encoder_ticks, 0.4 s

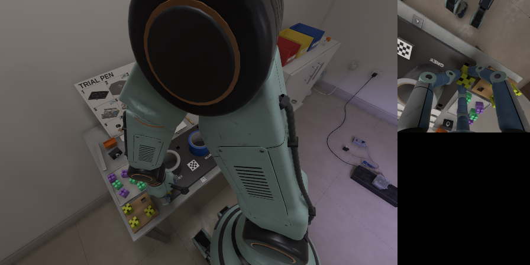R joints -28 14 139 -20 22 -43, 259 133 83, 0 -7 -100, 0 100 -7, 19, tips 0 -14 143, 18 7 145, -18 6 145. Torso joints 270. Base. Camera 31 163 710, 46 -38 -80, -63 -78 0
1726,2213,3633,1816,2299,1559,19,0,-14,143,18,7,145,-18,6,145,270,0,0,2048

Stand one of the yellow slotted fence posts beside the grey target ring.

1727,2229,3633,1799,2285,1577,4,0,-13,142,5,3,139,-4,4,139,270,0,0,2048
